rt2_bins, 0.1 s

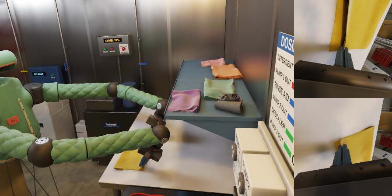R 926 -59 925, -51 2 -86, -85 -15 50, 2. L 885 229 927, -46 -12 -88, -88 -5 47, 2. Base. Camera 1284 -1011 1646, -29 89 -34, 96 28 -8

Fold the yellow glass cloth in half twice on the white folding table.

0 129 128 128 128 128 128 216 128 128 128 128 128 128 216 128 128 128
